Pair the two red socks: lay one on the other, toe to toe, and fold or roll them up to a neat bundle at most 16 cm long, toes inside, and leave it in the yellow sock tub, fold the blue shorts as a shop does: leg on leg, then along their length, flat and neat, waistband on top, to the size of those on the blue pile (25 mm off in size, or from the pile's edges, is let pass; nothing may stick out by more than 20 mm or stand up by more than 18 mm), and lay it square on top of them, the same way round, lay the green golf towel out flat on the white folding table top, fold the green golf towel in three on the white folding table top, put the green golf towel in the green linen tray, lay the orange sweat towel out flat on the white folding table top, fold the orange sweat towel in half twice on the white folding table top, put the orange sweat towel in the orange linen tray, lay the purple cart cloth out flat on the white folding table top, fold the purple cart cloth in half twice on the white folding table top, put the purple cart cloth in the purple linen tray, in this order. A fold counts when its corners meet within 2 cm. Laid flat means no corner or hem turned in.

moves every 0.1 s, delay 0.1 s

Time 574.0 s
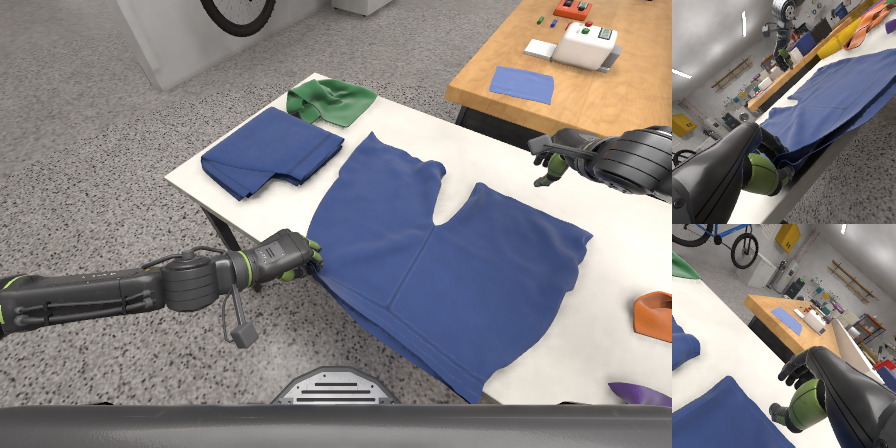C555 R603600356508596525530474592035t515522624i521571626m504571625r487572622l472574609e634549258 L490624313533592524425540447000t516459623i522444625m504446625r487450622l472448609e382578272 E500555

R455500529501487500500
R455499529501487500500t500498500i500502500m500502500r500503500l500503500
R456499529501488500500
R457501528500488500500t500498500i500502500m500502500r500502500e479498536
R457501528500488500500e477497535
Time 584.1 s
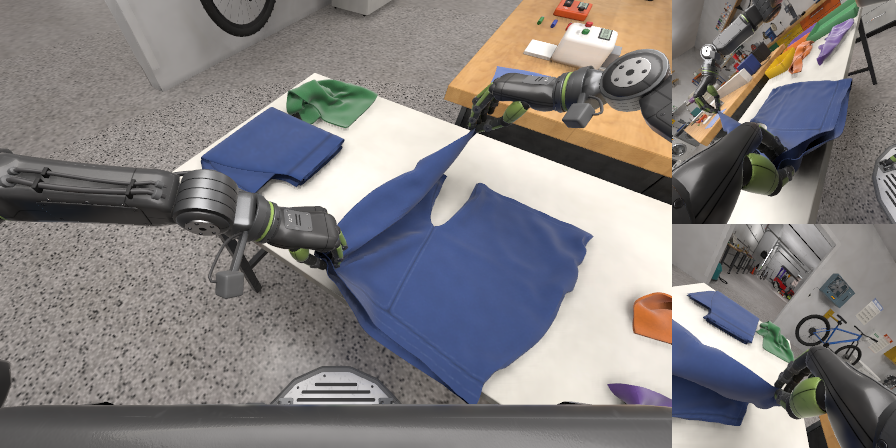C555 R575588376476594524434466567000t516542623i522555625m504554623r487550622l473552610e625553278 L498608308517598503403517483000t516459623i522444625m504447625r487450622l472448609e392548295 E500555

hold
hold
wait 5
B499499500
B495492500
B487482500
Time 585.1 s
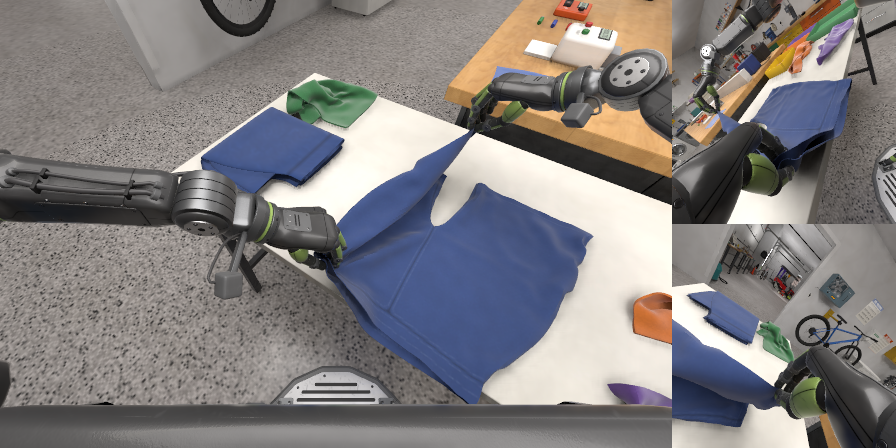C555 R574588376476594524434466567000t516542623i522555625m504554623r487550622l473552610e625553278 L498608308517598503403517483000t516459623i522444625m504447625r487450622l472448609e392548295 E500555

B479471500
B472462500
R504499496500500501500 B468455500
B465451500
R499499501 B464450500
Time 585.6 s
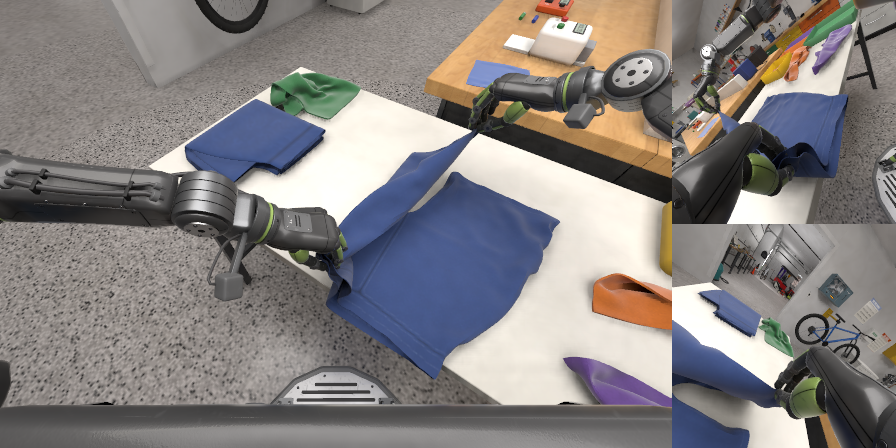C555 R575588375476594524434466567000t516542623i522555625m504554623r487550622l473552610e626553277 L498608307517598503403518483000t516459623i522444625m504447625r487450622l472448609e393548295 E500555

B466453500
B470458500
B475464500
B482474500
B489485500
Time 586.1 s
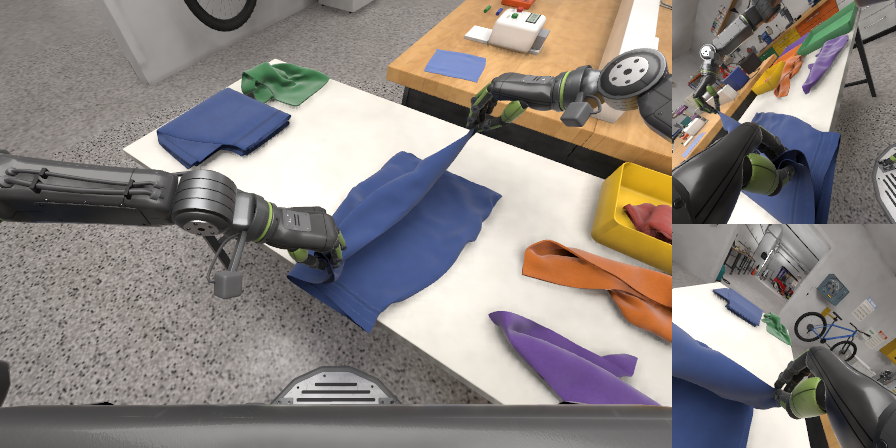C555 R574588376476594524434466567000t516542623i522555625m504554623r487550622l473552610e624553279 L497608308517599503403517483000t516459623i522444625m504447625r487450622l472448609e391548295 E500555

hold
R496499501
hold
hold
hold
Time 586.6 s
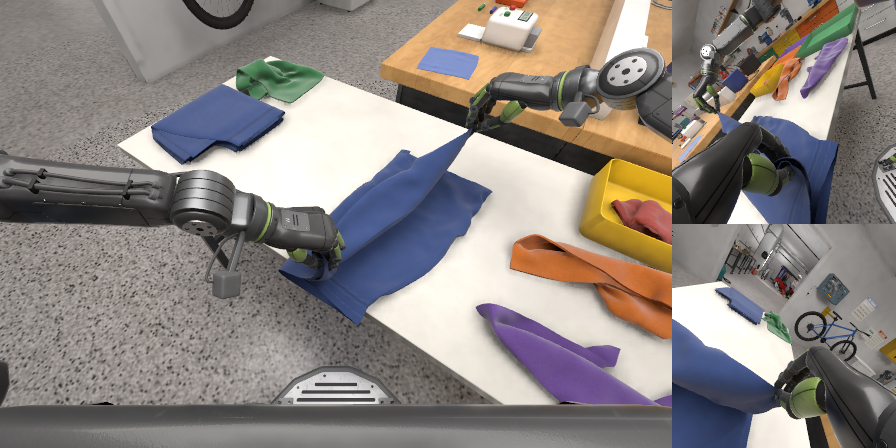C555 R574588376476594524434466567000t516542623i522555625m504554623r487550622l473552610e626553278 L497608308517598503403518483000t516459623i522444625m504447625r487450622l472448609e392548294 E500555

hold
hold
hold
hold
hold
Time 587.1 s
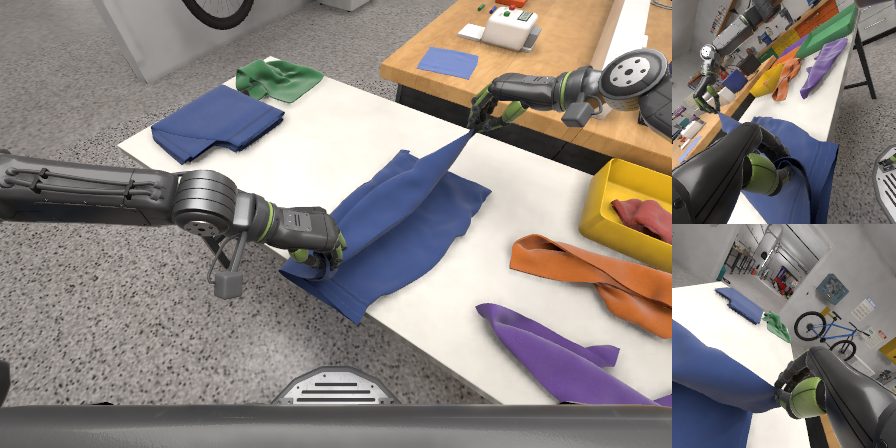C555 R574588376476594524434466567000t516542623i522555625m504554623r487550622l473552610e625553278 L497608308517598503403517483000t516459623i522444625m504447625r487450622l472448609e392548295 E500555

hold
hold
R503502497500499500500 L501500497500502501500
R506506495501498500500 L503501496500504501500
R510511494501497501500 L505503495500505502500
